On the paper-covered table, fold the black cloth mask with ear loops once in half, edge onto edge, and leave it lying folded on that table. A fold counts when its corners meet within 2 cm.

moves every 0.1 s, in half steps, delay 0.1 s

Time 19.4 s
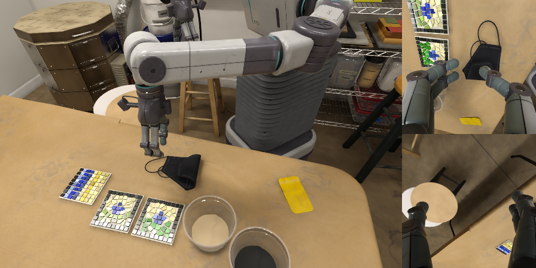C544 R484586448500600500548500412126t500425646i512574647m488574647e467542542 L470610352498599485521515597031t500525646i512477647m488476647e563560385

L514558487510490499500
L514570487512490499500t500497499i500502499m500503499
L511578491512490499500t500488496i500509497m500510497
L507576495512488499500t500496499i500503499m500503499
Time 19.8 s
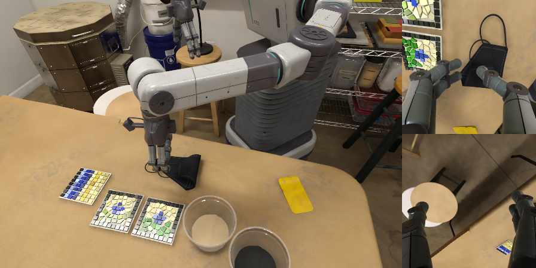C544 R484586448500600500548500412126t500425646i512574647m488574647e467542542 L473626349500600494514506599020t500519645i512482646m488482646e562567385

L504560498510490501500t500491497i500507498m500507498
L504544502508494501500t500505502i500497502m500496502
L504520502504496500500
hold
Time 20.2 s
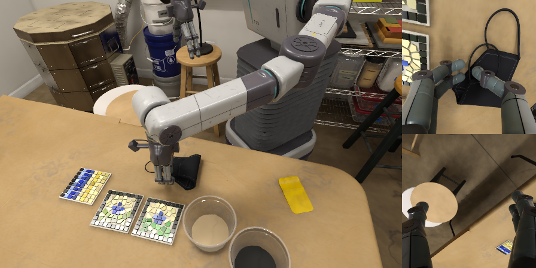C544 R484586448500600500548500412126t500425646i512574647m488574647e467542542 L473636349501600500509500600016t500517644i512484646m488484646e560572387

hold
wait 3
Lt500496500i500505500m500506500
hold
Lt500495500i500506499
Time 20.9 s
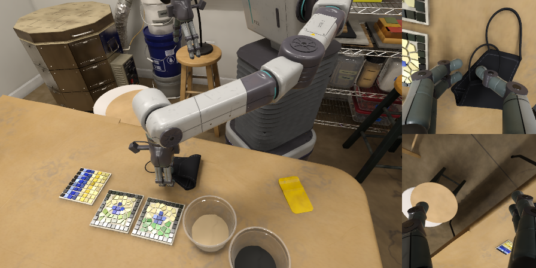C544 R484586448500600500548500412126t500425646i512574647m488574647e467542542 L473636349501600500508500600019t500519645i512482647m488482647e560572387

Lt500495500i500506499m500506499
Lt500496500i500505500m500506500
Lt500496500i500504500m500506500
Lt500496500i500504500m500505500
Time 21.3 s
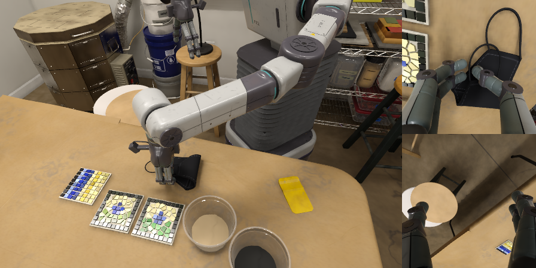C544 R484586448500600500548500412126t500425646i512574647m488574647e467542542 L473636349501600500508500600006t500513645i512489646m488490647e560572387

Lt500496500i500505500m500505500
Lt500496500i500505500m500506500
Lt500495500i500505500m500506500
Lt500495500i500505500
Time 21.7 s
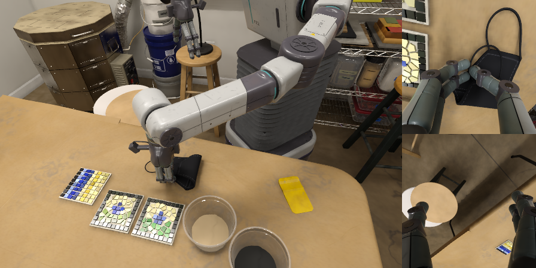C544 R484586448500600500548500412126t500425646i512574647m488574647e467542542 L473636349501600500508500600000t500509646i512494647m488495647e560572387

Lt500494500i500505500
L501490506500502500500t500495499i500502500
L497480508t500495498i500503499m500506498
L492470515498506502500t500495497i500504498m500506497
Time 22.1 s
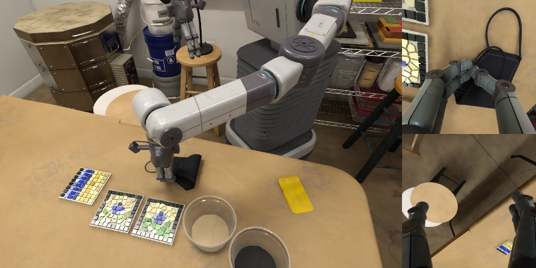C544 R484586448500600500548500412126t500425646i512574647m488574647e467542542 L473636349501600500509500600000t500507647i512497648m488496649e560572387

L485462522498510502500
L481466528500512500500
L474474529500512500500t500495498
L481486524500510500500
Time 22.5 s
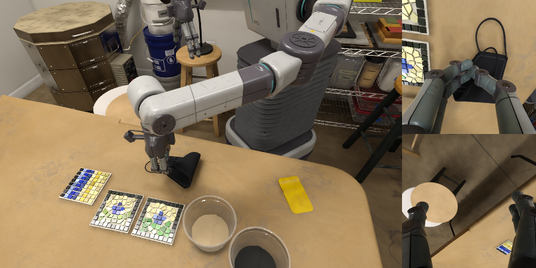C544 R484586448500600500548500412126t500425646i512574647m488574647e467542542 L469629353500600500516500599000t500507646i512497647m488497648e557569389

hold
L502496504
hold
L502496504
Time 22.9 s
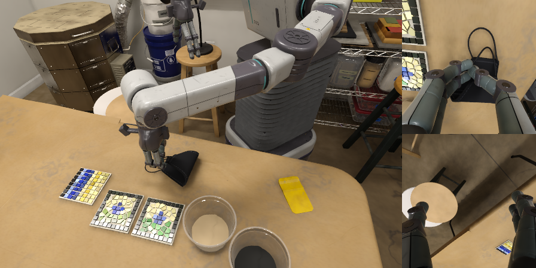C544 R484586448500600500548500412126t500425646i512574647m488574647e467542542 L467629355500600500519500598000t500507646i512498647m488497648e556569389

hold
hold
hold
L489504509501502506500
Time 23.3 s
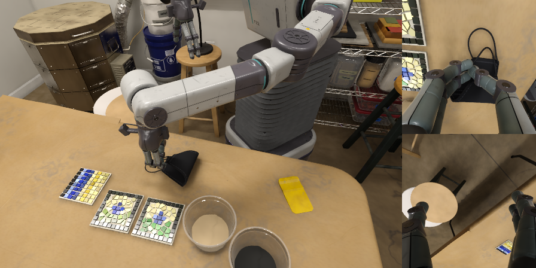C544 R484586448500600500548500412126t500425646i512574647m488574647e467542542 L467629355500600500519500598000t500507646i512498647m488497648e555569389

L474512513502504514500
L468520514504506519500
L475522511504506521500
L485526508504506521500
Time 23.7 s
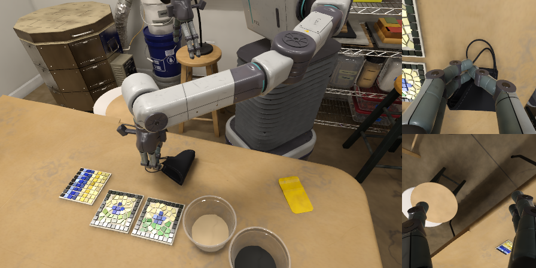C544 R484586448500600500548500412126t500425646i512574647m488574647e467542542 L461632356491600502522500598000t500507646i512498647m488497648e556572389

L493524505504504517500
L498512504503502510500
hold
L502496504500500502500
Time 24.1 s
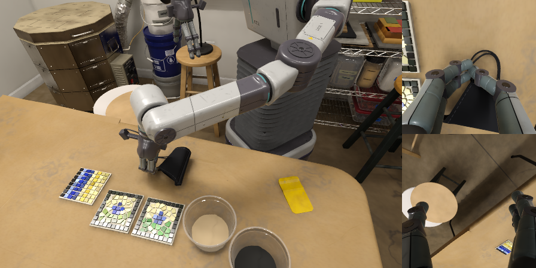C544 R484586448500600500548500412126t500425646i512574647m488574647e467542542 L459637357481598505524500597000t500507646i512498647m488497648e559575387

hold
hold
L504496504i500503499
L503496506t500501499i500497500m500499499
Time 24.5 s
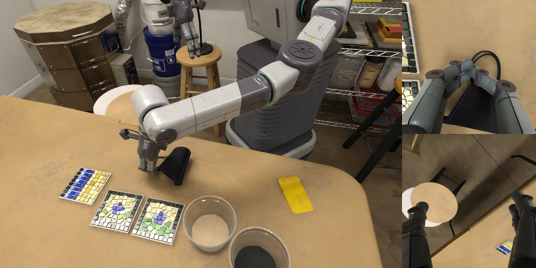C544 R484586448500600500548500412126t500425646i512574647m488574647e467542542 L459637357481598505524500597000t500507646i512498647m488497648e559575387

L503496508t500510499i500487500m500488499
L503494508t500517500i500480500m500481499
L503496508t500518500i500482500m500480499
L503496508t500511500m500487500
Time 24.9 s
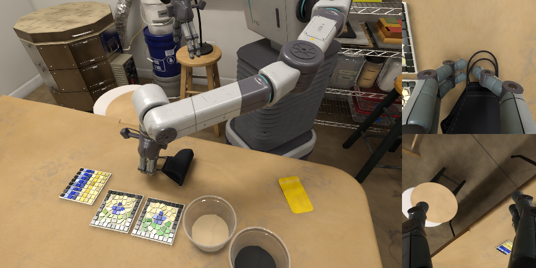C544 R484586448500600500548500412126t500425646i512574647m488574647e467542542 L459637358481598505524500597021t500521646i512482647m488482647e560576387

Lm500494500
Lt500501500
hold
hold
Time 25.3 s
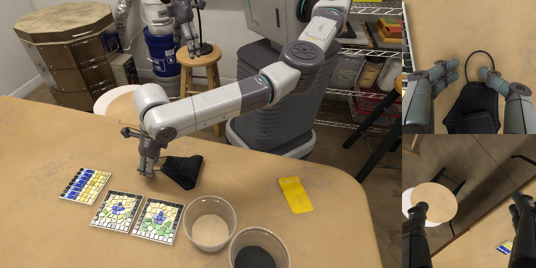C544 R484586448500600500548500412126t500425646i512574647m488574647e467542542 L459637358481598505524500597031t500525646i512477647m488476647e561576387

hold
hold
hold
hold
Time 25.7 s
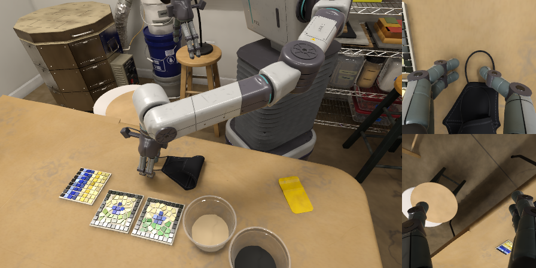C544 R484586448500600500548500412126t500425646i512574647m488574647e467542542 L459637358481598505524500597031t500525646i512477647m488476647e560576387

L510474503500496500500
L520452502500492500500
L541434497500488500500
L563438495502486500500
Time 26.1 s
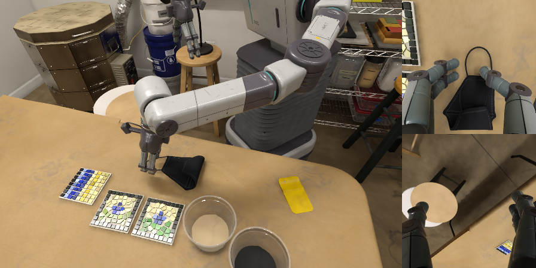C544 R484586448500600500548500412126t500425646i512574647m488574647e467542542 L463629358481598504520500598031t500525646i512477647m488476647e566573383

L588450492502482500500
L604470490502480498500
L612490487502478498500
L606504486504480498500
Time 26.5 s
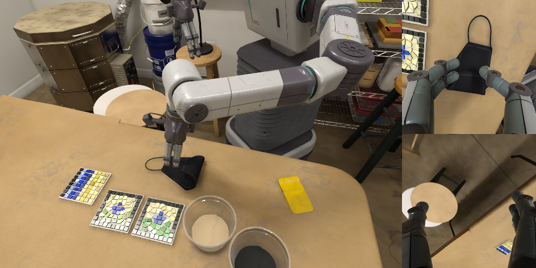C544 R484586448500600500548500412126t500425646i512574647m488574647e467542542 L481623356480598502507500600031t500525646i512477647m488476647e582571377

L594522489504484498500
L580538491502488498500
L545548495
L514548500500498500500
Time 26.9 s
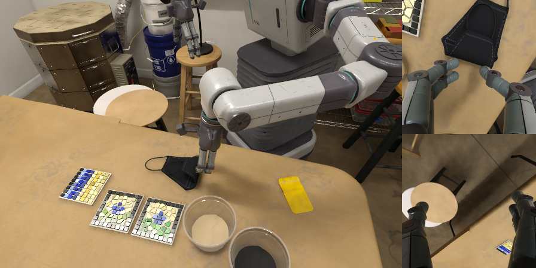C544 R484586448500600500548500412126t500425646i512574647m488574647e467542542 L499630353480598501496498600031t500525646i512477647m488476647e603573373

L489528505
L479508508
L475492509
L475488509
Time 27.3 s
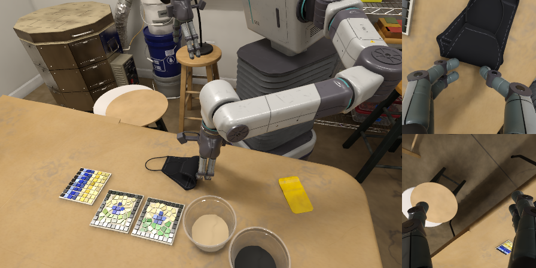C544 R484586448500600500548500412126t500425646i512574647m488574647e467542542 L496634354480598501496498600031t500525646i512477647m488476647e601575373

L475488509
L475492507
L477494507
L477496507
